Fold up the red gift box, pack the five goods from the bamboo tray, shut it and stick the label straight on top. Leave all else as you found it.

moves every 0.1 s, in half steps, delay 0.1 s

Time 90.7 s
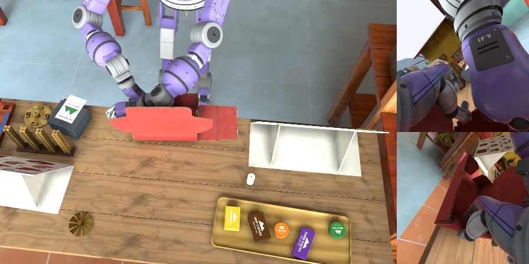C561 R437827454474593475593517466012t514533624i515574625m506546563r490544555e388779534 L423813435462591486592538498028t516483607i516424607m506456574r490460566e506764496

Rt504512497i500497500
Rt504511497i500497500
Rt504510498i501498500r500499501
Ri500498500m500499500 L508528501
Rt503509498m500498501r500499502 L510530501
Ri500499500 L512532501
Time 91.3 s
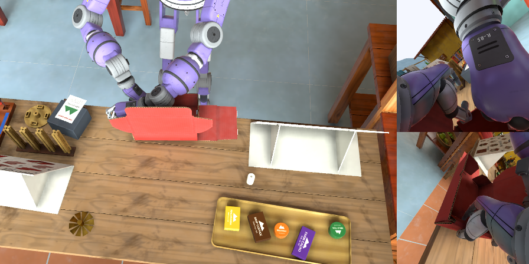C561 R437826454474593475592517466014t514532625i515575625m506546563r490543556e388779534 L424813435462591486592538498027t516482607i516424607m506456574r490460566e505764496

Rm500498502 L514534501
Rr500500501 Le504508504
Lt499506500
Lt499507500
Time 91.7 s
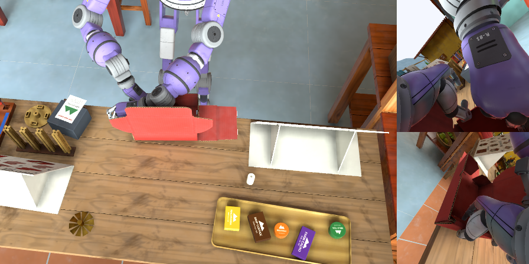C561 R437826455474593475592517466014t514532625i515576625m506546564r490542558e388779534 L424814435462591486593538498025t517480606i516424607m506456574r490460566e506764496

Lt499508500
hold
Lt499509500
hold
Lt499509499
Rt504513496i500495499m500499503r500499501 Lt499509499
Rt506524491i502484497 Lt499510499
Rt507536483i504471492m500499502
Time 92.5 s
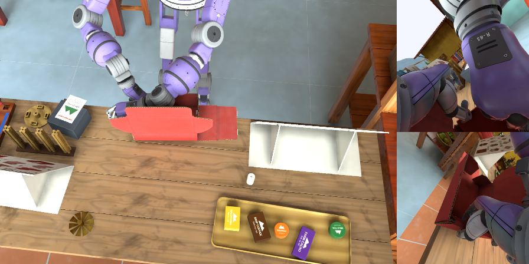C561 R437826455473593475592517466013t514532625i515575625m506546564r490542558e388779534 L424814435462591486592538498026t516481607i516424607m506456574r490460566e506763496

Rt507539480i504469490m500499501r500501499
Rt508539479m500499500r500501498
Ri503476491 Lt499510498
Rt509537481m500498499r500501498
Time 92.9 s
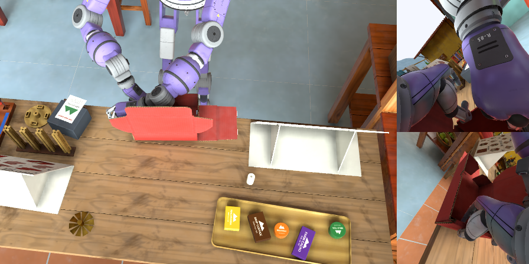C561 R436827455473593475592518466008t513534624i515568624m506547564r490543557e388779534 L424813435462591486593538498027t516482607i516424607m506456574r490460566e506763496

hold
Ri504477492
hold
Lt499509497
hold
hold
Lt500508497
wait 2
R504508498502502500500t505520493i501488497m500499500
R506510497502502504500t499500500i500499500m500500501
